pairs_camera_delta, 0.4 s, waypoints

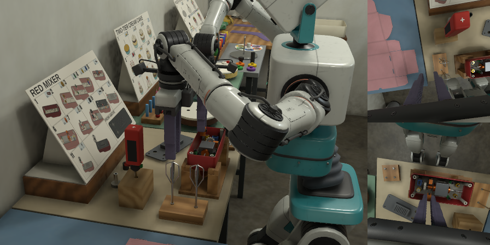R 56 12 1372, -1 91 41, -23 40 -89, 11. L -26 67 1067, -1 91 41, 24 -40 89, 30. Base. Camera 1549, 1 -91 -41

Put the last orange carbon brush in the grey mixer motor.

R: position x=+0 y=+11 z=+5 rotation rx=-0.1 ry=-0.1 rz=+0.1 grip=-11 | L: position x=+0 y=+0 z=+0 rotation rx=+0.1 ry=+0.0 rz=+0.0 | base forward=+0 left=+0 turn_left=+0.0
